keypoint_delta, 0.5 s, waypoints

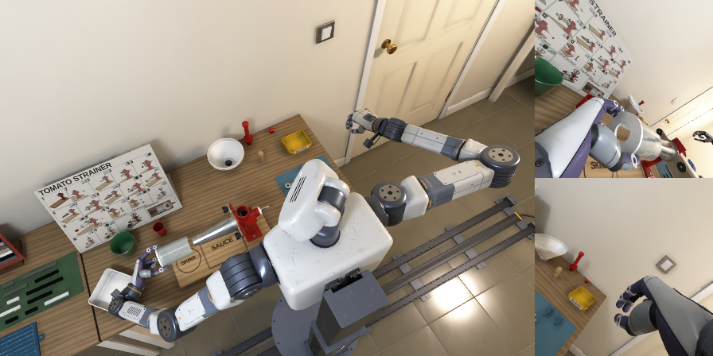R 251 1146 887, -23 93 30, -56 -38 73, 8, tips 15 35 125, 23 59 125, 6 59 125, -10 40 66, -22 39 60. L -506 1316 433, 89 0 45, 45 0 -89, 69, tips 15 -5 125, 24 -89 125, 6 -89 125, -10 -43 56, -22 -41 51. Base. Camera 2270, -6 86 51, 100 7 0

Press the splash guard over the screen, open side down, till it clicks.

R500500500503501497498498503i501500500m500500500r500500500l500500500 L519501508493494514506495487t502468496i498517499m500516497r500500500l501500501 B500500500
